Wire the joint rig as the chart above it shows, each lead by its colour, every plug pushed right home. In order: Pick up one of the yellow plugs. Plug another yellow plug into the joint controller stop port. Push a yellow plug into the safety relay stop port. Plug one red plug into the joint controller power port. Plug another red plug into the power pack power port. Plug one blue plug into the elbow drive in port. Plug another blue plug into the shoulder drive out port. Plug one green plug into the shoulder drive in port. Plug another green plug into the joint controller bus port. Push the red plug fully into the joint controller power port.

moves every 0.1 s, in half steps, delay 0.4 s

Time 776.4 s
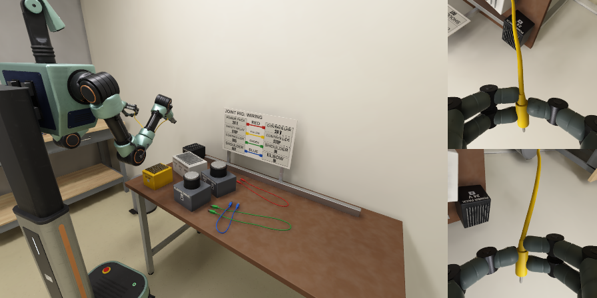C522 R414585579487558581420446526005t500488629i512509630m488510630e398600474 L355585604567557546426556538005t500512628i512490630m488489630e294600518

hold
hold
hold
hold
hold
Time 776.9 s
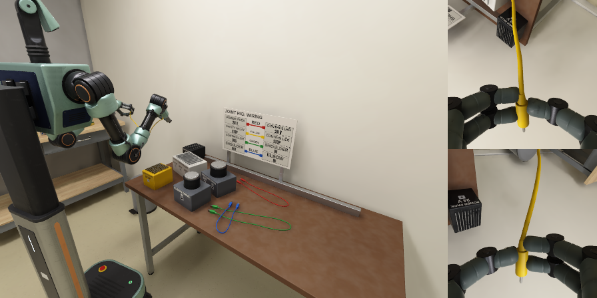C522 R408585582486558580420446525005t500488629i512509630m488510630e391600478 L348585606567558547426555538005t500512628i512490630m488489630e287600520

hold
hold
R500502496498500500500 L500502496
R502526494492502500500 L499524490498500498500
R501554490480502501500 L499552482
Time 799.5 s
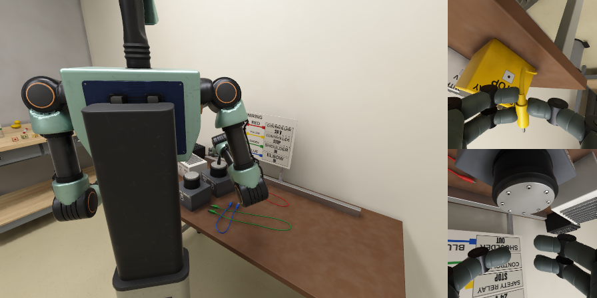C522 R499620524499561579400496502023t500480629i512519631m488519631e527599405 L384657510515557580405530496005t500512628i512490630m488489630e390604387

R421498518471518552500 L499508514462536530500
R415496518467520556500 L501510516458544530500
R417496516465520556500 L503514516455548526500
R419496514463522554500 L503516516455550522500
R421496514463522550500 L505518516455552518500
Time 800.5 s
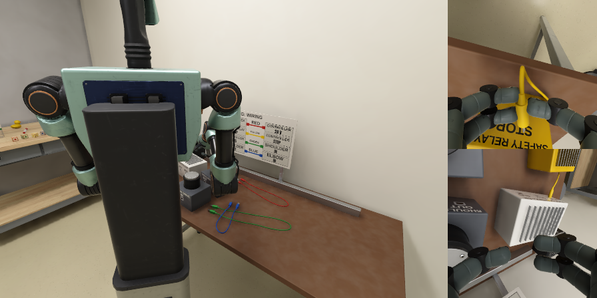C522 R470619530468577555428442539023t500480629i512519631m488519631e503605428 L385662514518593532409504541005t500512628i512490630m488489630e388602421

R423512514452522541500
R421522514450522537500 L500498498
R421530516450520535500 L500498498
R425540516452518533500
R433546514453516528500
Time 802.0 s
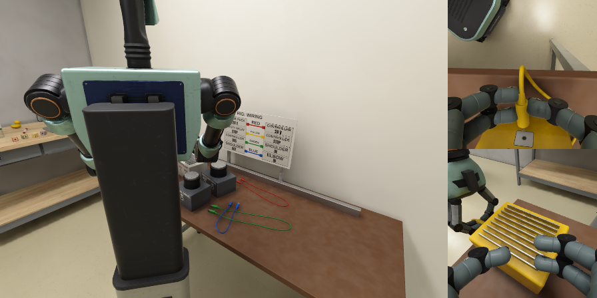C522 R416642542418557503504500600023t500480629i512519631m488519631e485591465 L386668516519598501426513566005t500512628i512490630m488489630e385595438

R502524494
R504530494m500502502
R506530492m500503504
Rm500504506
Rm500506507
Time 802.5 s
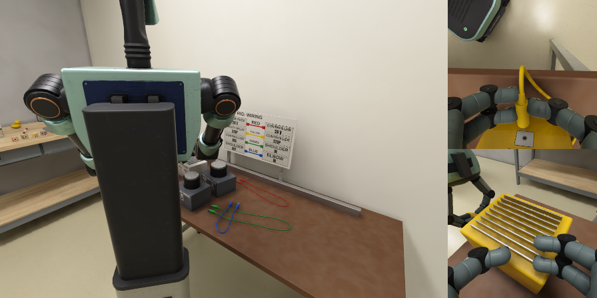C522 R416649542418557504504499600022t500480629i512519631m488518629e485589467 L386668516519598501426513566005t500512628i512490630m488489630e385595438

Rm500507508
Rm500508509
Rm500509509
Rm500510510 L500500504
Rm500511510 L500502506
Rm500512510
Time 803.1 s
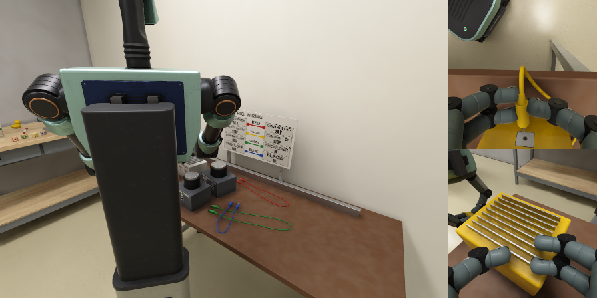C522 R415649543418557505504497600020t500480629i512519631m488515626e484587469 L386668516519598501426513566005t500512628i512490630m488489630e385594438

Rm500513510
Rm500515511
Rm500516511
Rm500517511
Rm500517511 L500500506
Rm500518511 L505500512500498500500
Rm500519511 L507502514
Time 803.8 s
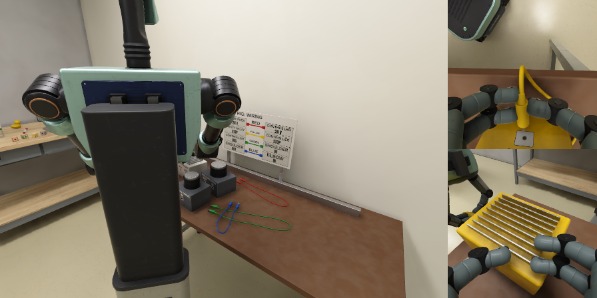C522 R416649543418557505505497600020t500480629i512519631m488515628e484587469 L386668516519598502426513566005t500512628i512490630m488489630e385594439

Rm500520511 L505502510
Rm500521511 L503500510
L503500510
Rm500522511 L505502510
L505502510
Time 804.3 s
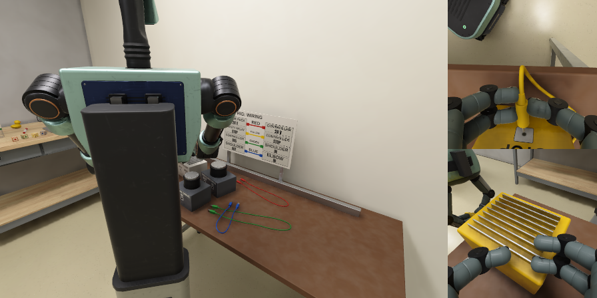C522 R416649543418557505505497600021t500480629i512519631m488516629e484587469 L387668518519598502425513565005t500512628i512490630m488489630e385593441

Rm500522511 L503502510
L505502510
Rm500523511 L505500510
L505500512
L505500512
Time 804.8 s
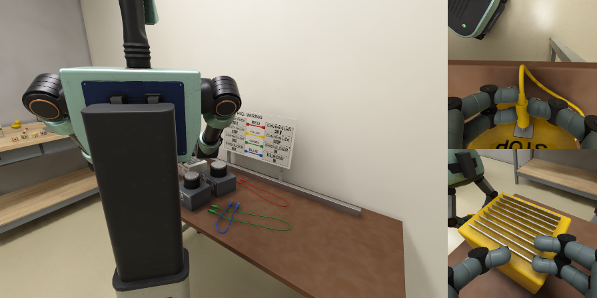C522 R416649542418557505505497600021t500480629i512519631m488516629e484588469 L388668519519598502425513565005t500512628i512490630m488489630e386592442

Rm500523510
hold
Rm500523510
hold
Rm500523510 L505500512
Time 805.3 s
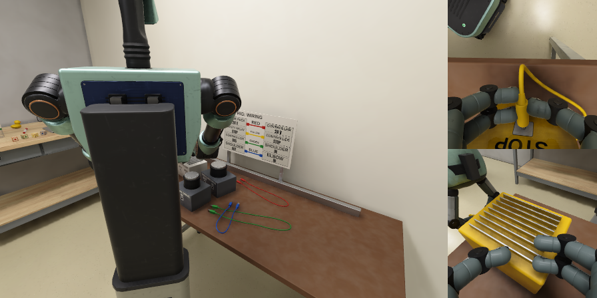C522 R416649542418557505505497600022t500480629i512519631m488517629e484588469 L388668520519598502425513565005t500512628i512490630m488489630e386591444

R504532494 L507500516500502500500
L509500518
L509500518
Rm500523510 L511498519
L511496521
L511496521
hold
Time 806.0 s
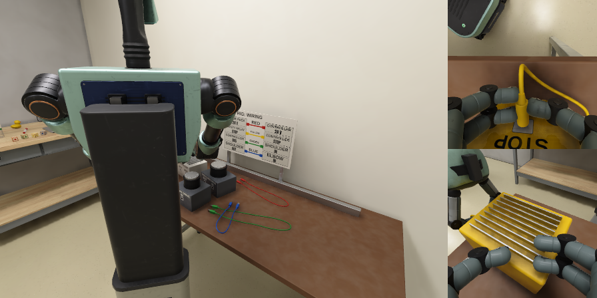C522 R416649542418557505505497600022t500480629i512519631m488518629e484588468 L389668521518598501426513565005t500512628i512490630m488489630e386590445

hold
L513496521
L515496523
hold
Rm500521510 L511496519
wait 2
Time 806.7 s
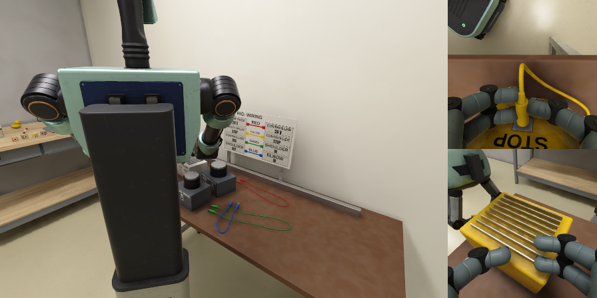C522 R416649542418557506505497600022t500480629i512519631m488519629e484588468 L389668522518598501426513565005t500512628i512490630m488489630e386589446

R504518496 L507498512
R504504496 L500500506
R502492498 L498500500
R498474500m500502501 L496498494
R500462496m500486494 L496496494
R502464492m500483493
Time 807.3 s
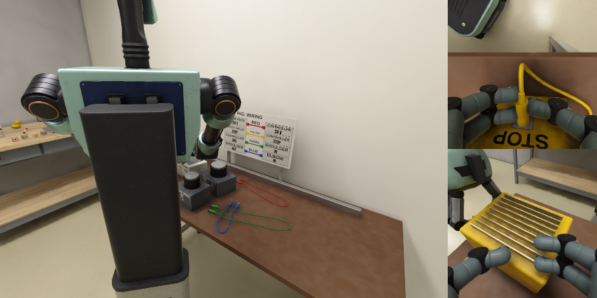C522 R416649542418557506505497600022t500480629i512519631m488519629e485588468 L390668522518598501426513565005t500512628i512490630m488489630e386589447

R502478494m500488494
R500492496m500494497
R500498498
hold
hold
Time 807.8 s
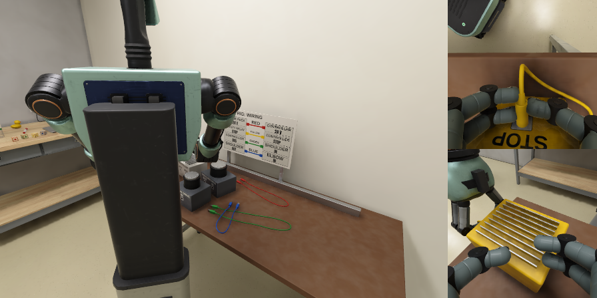C522 R416643542418557504505500600026t500480629i512519631m488525634e485591464 L390669522519598502426513566005t500512628i512490630m488489630e387591444

hold
R498498496
R498498494
R498498494
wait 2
R506472496504500498500 L498500498t500485490
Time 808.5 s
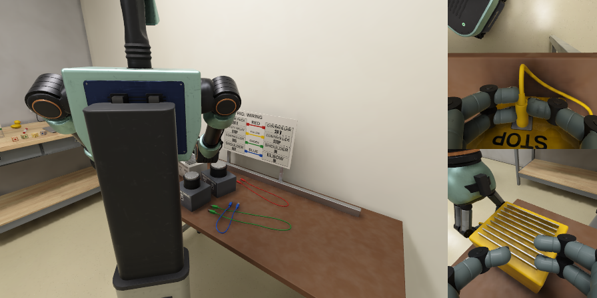C522 R416642542418557504504500600023t500480629i512519631m488520631e485591464 L390668522519598502426513566005t500512628i512490630m488489631e387591444

R516448493506500494500 L498500502t500490493i500508494m500510494
R535438488513502487500 Lt500500499i500499499m500500498
R553438485521504483500 Lt500508501i500492500m500493500
R573442482527504477500 L500496500t500509501i500491500m500492500
R587448479530504470500 L500494500t500509502i500491501
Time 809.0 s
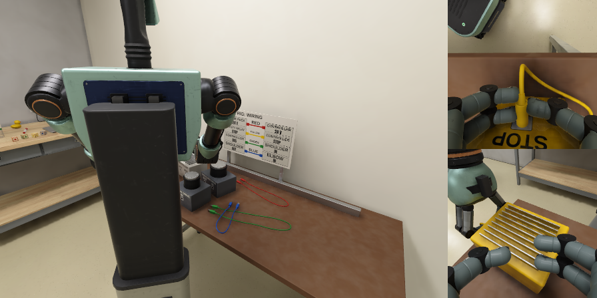C522 R416640541418558504504499600023t500480629i512519631m488520631e485592463 L390669522519598501426513566005t500512628i512490630m488489630e387591444

R595458477534504468500 L498484494502498500500t500503501i500496501
R601466475536502466500 L493470488502496502500m500499500
R603476473536502464500 L483452483506486506500i500501500
R605486472538504460500 L473434481514474507500m500501500
R607496472538504460500 L461430478523464511500
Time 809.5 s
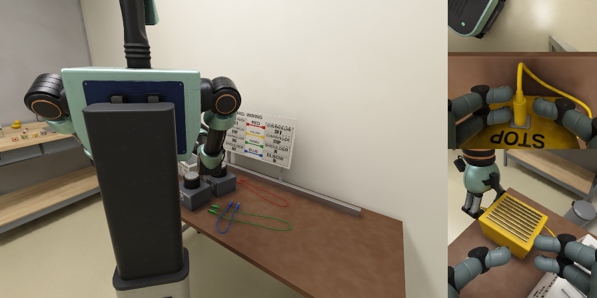C522 R433625538431570520506478597023t500480629i512519631m488520631e489599449 L389668523519598501426513566021t500520629i512482630m488481630e386590445

R611500472538504458500 L451432475529456513500
R609500474538504458500 L447436473532452508500
R607502476536504458500 L443438473536450506500
R605502476534504458500 L439442473540446504500
R597502477532506462500 L439446473544448500500
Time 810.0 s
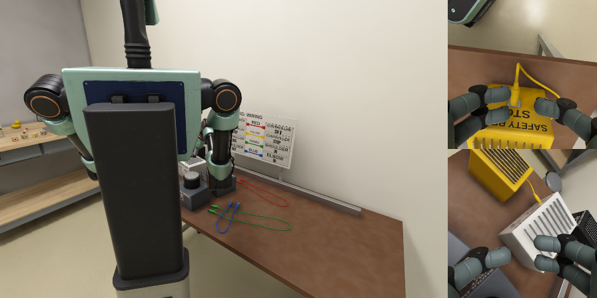C522 R462619531458577548495445584023t500480629i512519631m488520631e501605431 L383655520512598515414502552022t500520629i512481631m488481630e389598432

R579502480526506469500 L436450471548450495500
R559500485521504475500 L438458471548454493500
R534500490513502483500 L441466475548460491500
R512500495 L447474479546466490500
L459480482537474488500
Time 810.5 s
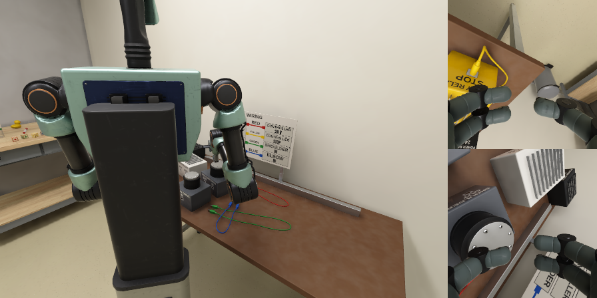C522 R491620525489568573473427563023t500480629i512519631m488520631e522602410 L367638514492586550401488504022t500520630i512481631m488481630e388605408

L471484485528482491500
L483490491516488495500
hold
L500498498
hold
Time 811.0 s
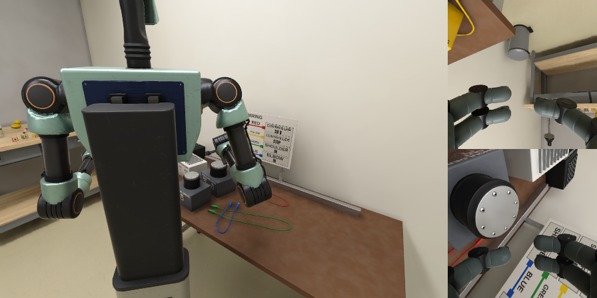C522 R500620523498561580464425556023t500480629i512519631m488520631e529598404 L352628508476562575406505467022t500520630i512481631m488481630e377604387

hold
hold
hold
L498498494
R500498498
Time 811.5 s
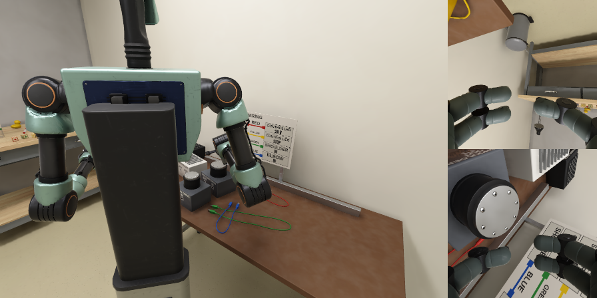C522 R500620523498561579465425556023t500480629i512519631m488520631e529599404 L349627507474557578408509462022t500520630i512481631m488481630e376603384

hold
L500498498502500500500
hold
hold
B500500496
B500499489
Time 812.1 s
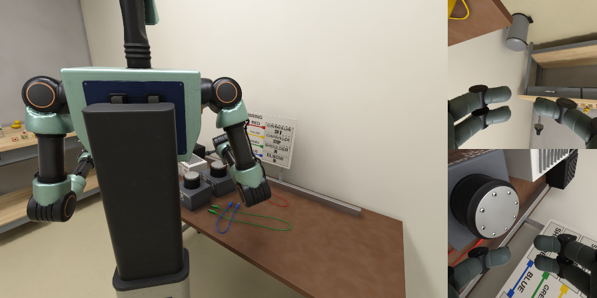C522 R500620523498561579465425556023t500480629i512519631m488520631e529599404 L349627507474557578408509462022t500520630i512481631m488481630e375603383

B501498481
B501497474
B501497466
B501496459
B502495452
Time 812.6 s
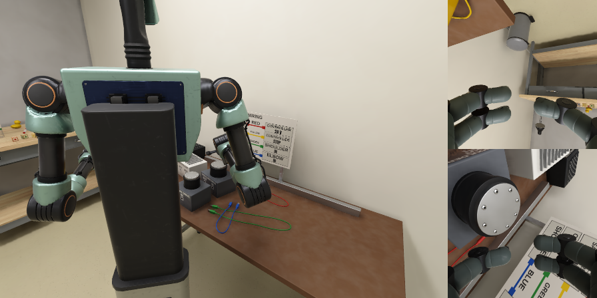C522 R502620522500561579465425557023t500480629i512519631m488520631e529599403 L351627508475556579407509464022t500520630i512481631m488481630e375603384

B502495447
B502495441
B502494435
B502493431
B502492426
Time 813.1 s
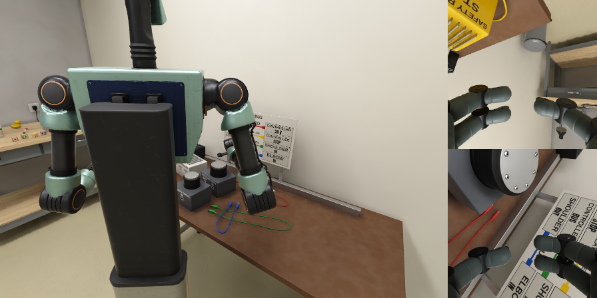C522 R521620515511561579474425561023t500480629i512519631m488520631e531599392 L370627522486556581403509477022t500520630i512481631m488481630e377603395

B502492424
B502492421
B502492418
B502492419
B502492417
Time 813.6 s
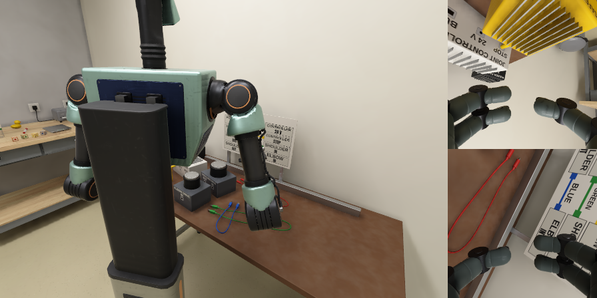C522 R549620496528561574488425566023t500480629i512519631m488520631e532599372 L403627537505556582400509499022t500520630i512481631m488481630e383603414

B502492417
B502492418
B502492422
B502492425
B502493428
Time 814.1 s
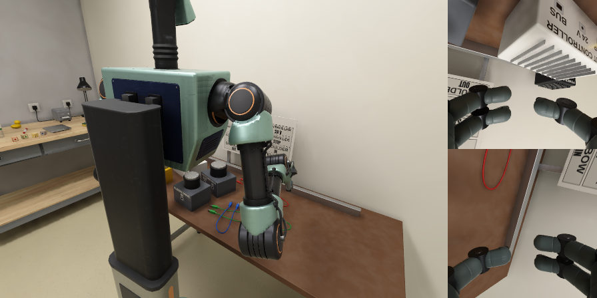C522 R583620458551561561510425566023t500480629i512519631m488520631e526599349 L458627545532556576406509532022t500520630i512481631m488481630e397603434

B502494432
B502494436
B502494441
B502495448
B502495453
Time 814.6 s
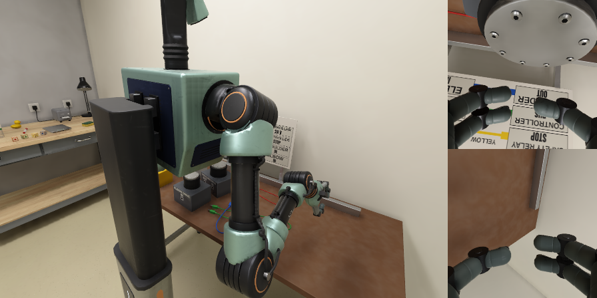C522 R600620416567561543530425560023t500480629i512519631m488520631e514599329 L507627536553556564420509559022t500520630i512481631m488481630e415603449

B501496459
B501497466
B501498475
B501498482
B500499490
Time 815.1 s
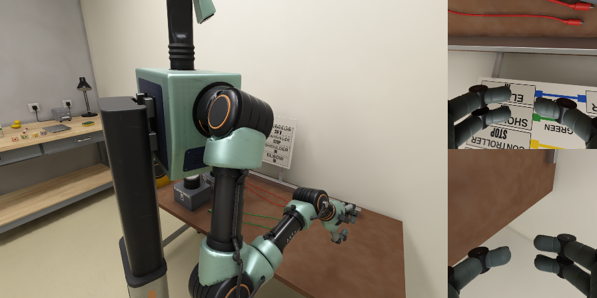C522 R605620384574561528542425552023t500480629i512519631m488520631e502599318 L540627521565556551434509575022t500520630i512481631m488481630e431603456

hold
hold
L491502513486490499500
L483506525472480499500
L478508535462470496500
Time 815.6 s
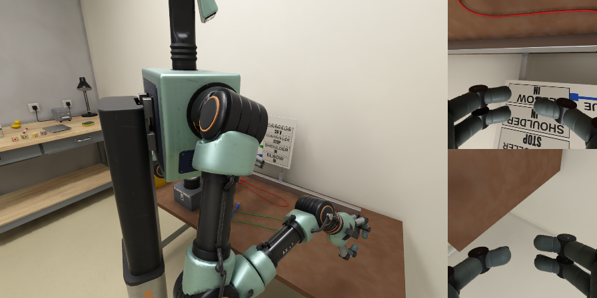C522 R605620371577561521546425548023t500480629i512519631m488520631e496599314 L552627513569556545441509580022t500520630i512481631m488481630e438603457

L470514544458462494500
L468520548457456490500
L468524548461454490500
L468526548461452490500
L468530548460450492500
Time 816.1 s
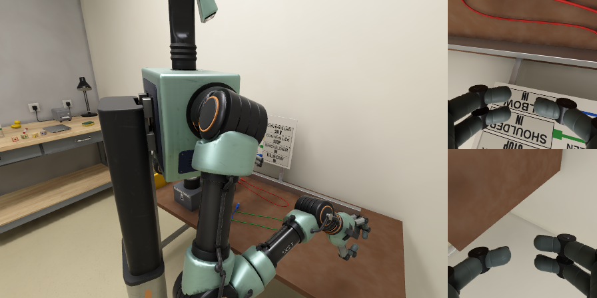C522 R604620371577561521546425548023t500480629i512519631m488520631e496599314 L549629518564563543431524568022t500520630i512481631m488481630e437602466

L469536550460446494500
L469538550460446498500
L470540548456446504500
L474540545455448512500
L476538543453452520500
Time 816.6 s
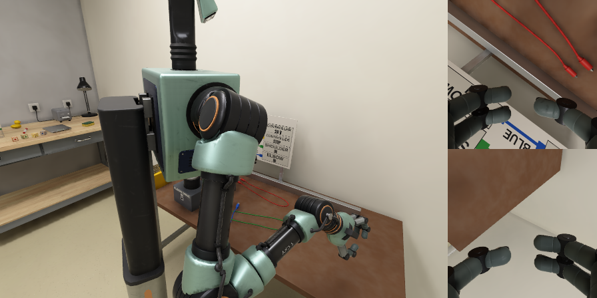C522 R604620371577561521546425548023t500480629i512519631m488520631e496599314 L540637532551575541414548518022t500520630i512481631m488481630e435597481

L480538539453456526500
L484540533457462528500
L487544523463470528500
L491554515475480521500
L494564506487490513500
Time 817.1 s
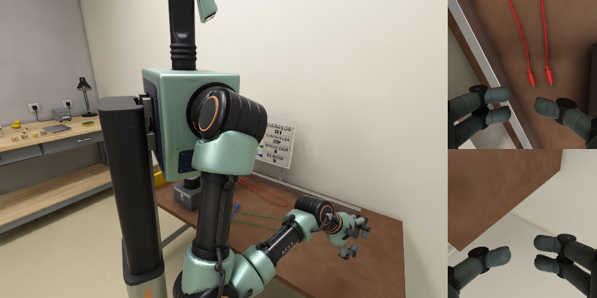C522 R604620371577561521546425548023t500480629i512519631m488520631e496599314 L532649545526593526417535457022t500520630i512481631m488481630e446593493

L494562500494496506500
L498548498
L498528498
L498508498
hold
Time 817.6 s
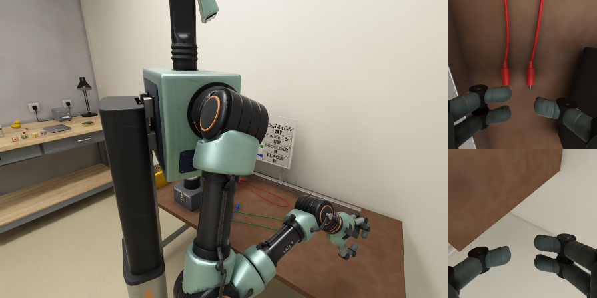C522 R605620371577561521546425548023t500480629i512519631m488520631e495599314 L529664550501600501427501431022t500520630i512481631m488481630e470589498

hold
hold
hold
L502496498
hold
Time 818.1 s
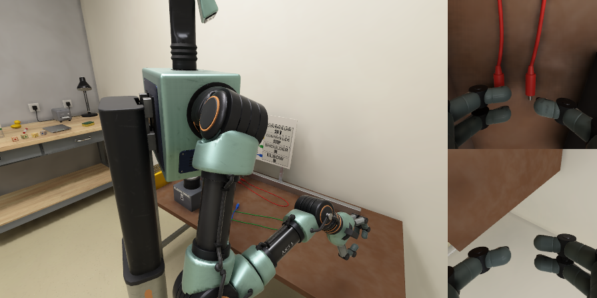C522 R604620371577561521546425548023t500480629i512519631m488520631e495599314 L529671550500600500428500431022t500520630i512481631m488481630e474588498

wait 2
L499506486500498500500
L501512476500494502500
L501516474500492502500
L503516480500494500500
L501520486500496500500
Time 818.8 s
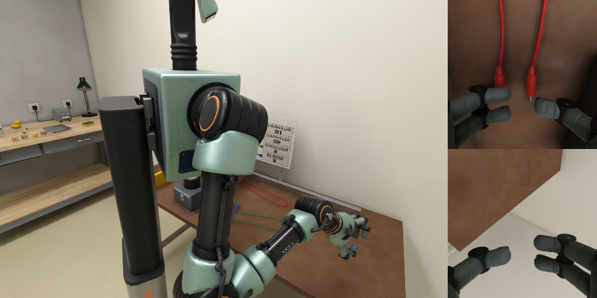C522 R604620371577561521546425548023t500480629i512519631m488520631e495599314 L529670550500600500428500431022t500520630i512481631m488481630e474588498

L500518492
L498514496
L498508496
L494504494
L491506490
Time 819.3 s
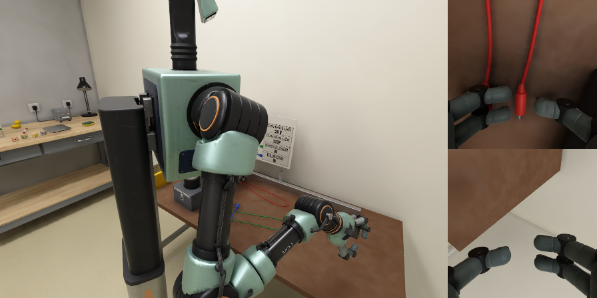C522 R604620371577561521546425548023t500480629i512519631m488520631e495599314 L530675545499600500431500427022t500520630i512481631m488481630e475590495

L494508492
L496510496m500499501
hold
Lm500498502
hold
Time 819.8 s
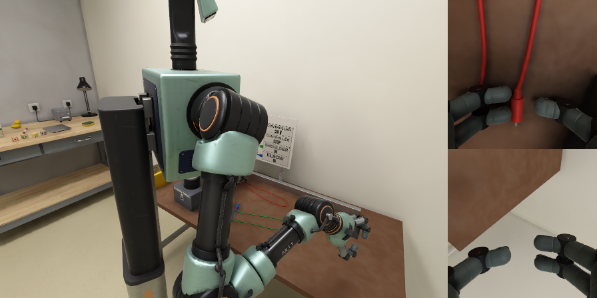C522 R604620371577561521546425548023t500480629i512519631m488520631e495599314 L529677544500600501431500427022t500520630i512481631m488482630e475591494

hold
Lt500496500i500504500m500502502
Lt500495500i500505500m500503501
Li500505500m500504501
Lt500496500i500505500m500504501
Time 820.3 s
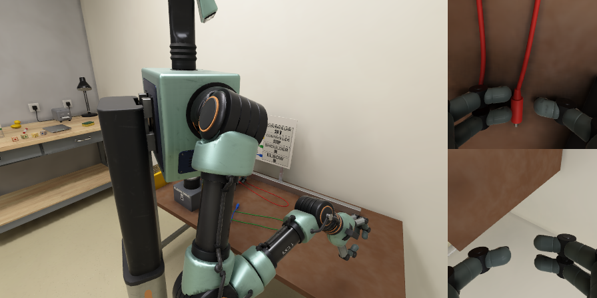C522 R604620371577561521546425548023t500480629i512519631m488520631e496599314 L530678544500600502431501427021t500520630i512481631m488482630e475591494

Lt500497500i500505500m500503501
Lt500497500i500505500m500504501
Lt500502500i500505500m500501500
Lt500498498i500502499m500502499
Lt500490494i500508495m500509495
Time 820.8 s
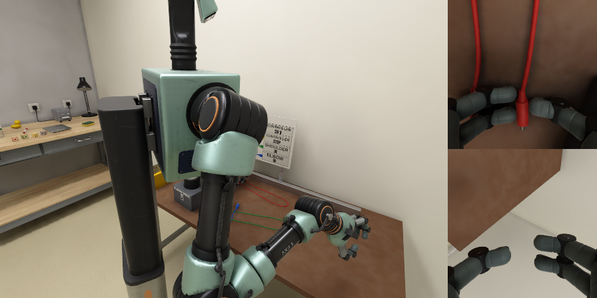C522 R604620371577561521546425548023t500480629i512519631m488520631e496599314 L529679544500600501431500427010t500514629i512487631m488487631e474591493

Lt500483489i500512492m500513492
Lt500483489i500513492m500514492
L498488498
L498474498t500485490
L498464500m500514492
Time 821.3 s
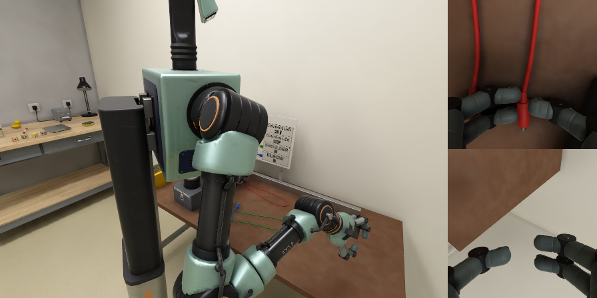C522 R604620371577561521546425548023t500480629i512519631m488520631e495599314 L529679544499600500431500427007t500514629i512490630m488489630e475590494

L498462498
L498474498
hold
hold
hold
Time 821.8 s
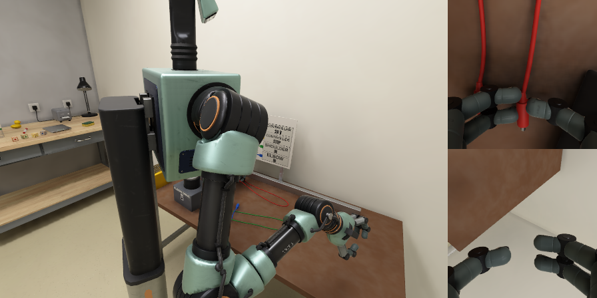C522 R604620371577561521546425548023t500480629i512519631m488520631e495599314 L529674544499600500431500427004t500512628i512491630m488490630e472591494

hold
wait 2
L500482498
L500464498
L498442500
L496426498502506498500
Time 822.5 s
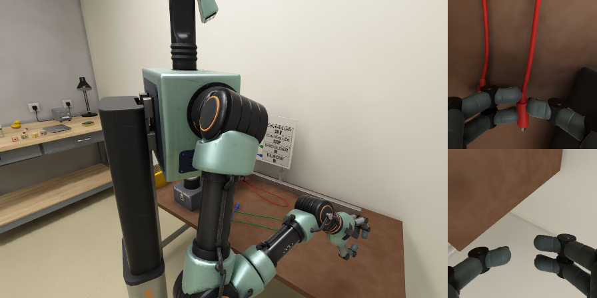C522 R604620371577561521546425548023t500480629i512519631m488520631e495599314 L529672544499600500431500427004t500512628i512491630m488490630e471591494

L495418488508526494500
L495420476511546489500
L494428468517562487500
L492440464523570487500
L494448462525574489500
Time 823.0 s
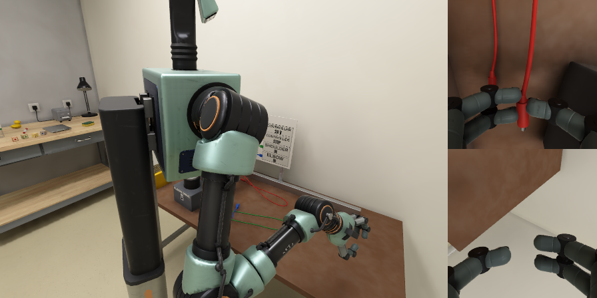C522 R605620371577561521546425548023t500480629i512519631m488520631e495599314 L529660544500600501430501429004t500512628i512491630m488490630e466591496

L494452464528570491500
L494452464532572494500
L494456464536570496500
L494458462538568498500
L494460464538566500500
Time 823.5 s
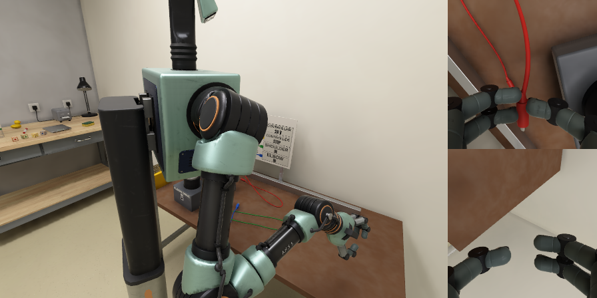C522 R604620371577561521546425548023t500480629i512519631m488520631e495599314 L528642536516598515404519479004t500512628i512491630m488490630e447592495

L494462464542564504500
L494464464544562506500
L494468464546560508500
L494470466548556507500
L494472466547550510500
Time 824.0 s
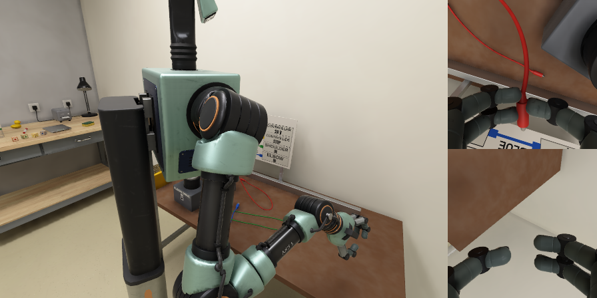C522 R604620371577561521546425548023t500480629i512519631m488520631e496599314 L527630527534589530414516549004t500512628i512491630m488490630e430589493

L494474470543544510500
L497472478532532508500
L497470488520520505500
L498482494510510501500
L498494498
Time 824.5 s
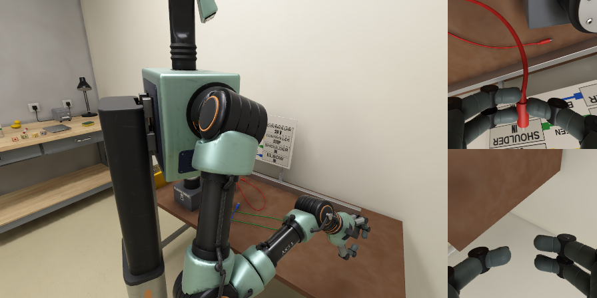C522 R604620371577561521546425548023t500480629i512519631m488520631e496599314 L526622519548577543449485585004t500512628i512491630m488490630e420590484

hold
hold
hold
hold
B498502500
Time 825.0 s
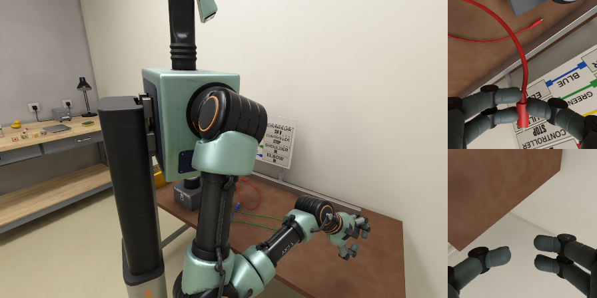C522 R604620371577561521546425548023t500480629i512519631m488520631e496599314 L526616515554569548470463588004t500512628i512491630m488490630e416589481

B491507503
B481515509
B472522513
B463529517
B456534520
B453537522
